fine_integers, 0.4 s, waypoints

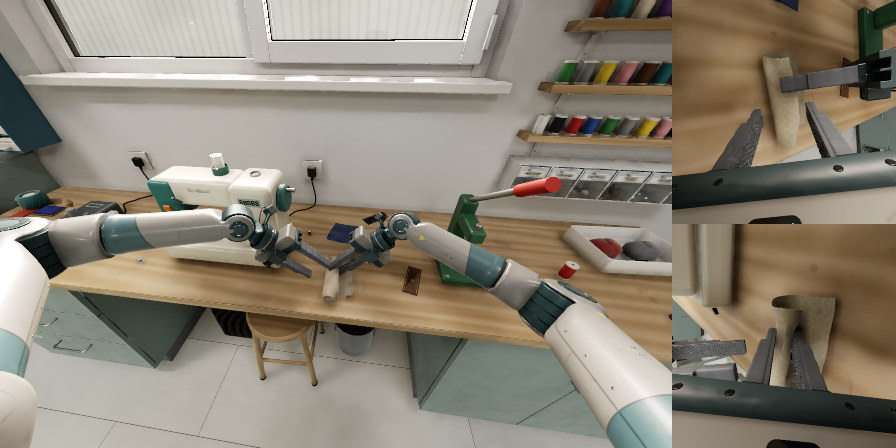R 641 69 28, -2 70 -71, 2 -71 -70, 22. L 597 120 72, 21 -63 -75, 2 -76 65, 62. Base. Camera 142 10 588, 79 9 -61, 11 -99 0
64051,6856,2772,-23613,-397,162,2248,59703,12039,7165,24296,1234,2529,6213,0,0,0

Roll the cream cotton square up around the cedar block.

64183,6637,2662,-22707,-269,187,1928,60193,11291,7165,24294,1213,2463,6212,34,51,-4
